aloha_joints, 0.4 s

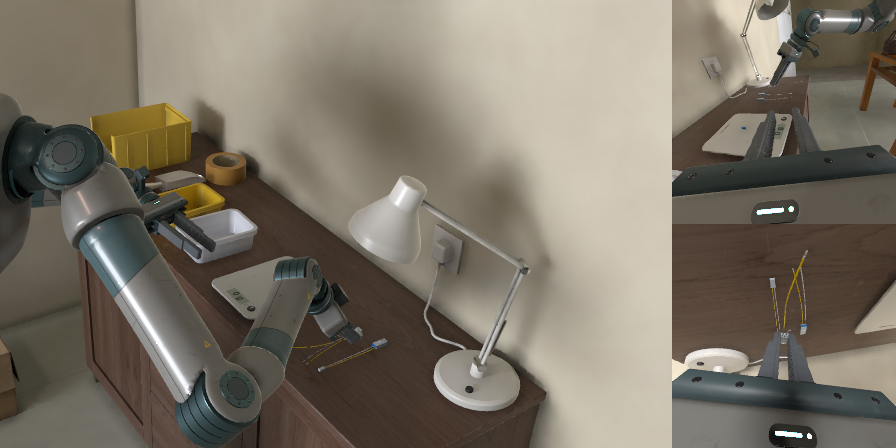R joints -48 39 43 124 33 -62 58, 318 -678 63, 51 -37 -78, 78 57 25, 12. L joints 50 -7 -71 57 -57 61 -89, 467 -336 115, -49 -85 -21, -87 50 0, 30. Torso joints 771. Camera -1080 -758 1114, 86 8 -50, 14 -99 8
[0.868, -0.118, -1.241, 0.995, -0.989, 1.063, -1.551, 0.23, -0.830, 0.675, 0.755, 2.172, 0.581, -1.080, 1.011, 0.10, 0.771]

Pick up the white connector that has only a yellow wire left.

[0.868, -0.119, -1.241, 0.995, -0.989, 1.062, -1.551, 0.23, -0.690, 0.648, 0.715, 2.314, 0.723, -1.296, 1.286, 0.00, 0.771]
